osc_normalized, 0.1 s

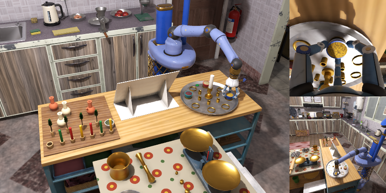R 650 184 36, 0 0 -100, 82 -57 0, 52, tips 0 -36 146, 30 17 147, -27 16 146. Base. Camera 1941 -902 1176, -76 26 -59, 33 95 0

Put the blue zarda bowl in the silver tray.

[0.001, 0.001, 0.009, 0.000, 0.000, 0.000, 0.27, 0.000, 0.000, 0.000, 0.007, 0.007, 0.000, -0.014, 0.001, 0.000, 0.000, 0.000, 0.000]
